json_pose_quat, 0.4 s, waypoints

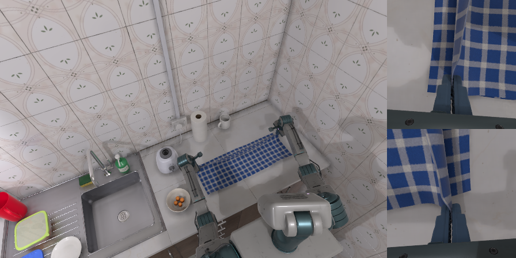R 687 -593 919, 24 -14 -96, 97 0 24, 2. L 689 37 919, 10 -43 -90, -99 0 -11, 2. Camera -10 277 2236, 60 -20 -77, -41 -91 -8
{"right": {"position": [0.687, -0.593, 0.919], "rotation": [0.134, 0.707, 0.693, 0.035], "gripper": 0.002}, "left": {"position": [0.689, 0.037, 0.919], "rotation": [0.118, 0.680, -0.698, 0.191], "gripper": 0.002}}

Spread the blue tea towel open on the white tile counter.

{"right": {"position": [0.689, -0.594, 0.917], "rotation": [0.134, 0.707, 0.694, 0.035], "gripper": 0.003}, "left": {"position": [0.691, 0.037, 0.917], "rotation": [0.116, 0.682, -0.697, 0.188], "gripper": 0.000}}
